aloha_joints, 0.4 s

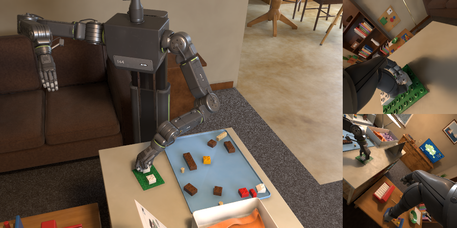R joints 117 75 -99 126 -84 64 -164, 440 -226 358, 0 0 -100, 80 60 0, 81, tips 13 -10 103, 18 89 104, 3 90 105, -11 90 102, -24 88 86. L joints 15 34 -24 99 54 -64 -27, 485 173 29, -1 -2 -100, -64 77 -1, 26, tips 13 -20 104, 19 -59 105, 5 -58 105, -8 -33 51, -17 -32 46. Torso joints 770. Base. Camera 1500 554 1054, -80 -21 -57, -26 96 1
[0.255, 0.587, -0.424, 1.735, 0.944, -1.122, -0.476, 0.32, 0.013, -0.020, 0.104, 0.019, -0.059, 0.105, 0.005, -0.058, 0.105, -0.008, -0.033, 0.051, -0.017, -0.032, 0.046, 2.034, 1.312, -1.722, 2.194, -1.469, 1.112, -2.869, 1.00, 0.013, -0.010, 0.103, 0.018, 0.089, 0.104, 0.003, 0.090, 0.105, -0.011, 0.090, 0.102, -0.024, 0.088, 0.086, 0.770, 0.000, 0.000, 0.000]

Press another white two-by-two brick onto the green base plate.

[0.259, 0.579, -0.428, 1.727, 0.936, -1.119, -0.471, 0.14, 0.016, -0.050, 0.093, 0.018, -0.042, 0.100, 0.004, -0.043, 0.099, -0.008, -0.033, 0.051, -0.016, -0.032, 0.046, 2.033, 1.312, -1.723, 2.193, -1.469, 1.111, -2.869, 1.00, 0.013, -0.010, 0.103, 0.018, 0.089, 0.104, 0.003, 0.089, 0.105, -0.011, 0.090, 0.102, -0.024, 0.088, 0.086, 0.770, 0.000, 0.000, 0.000]
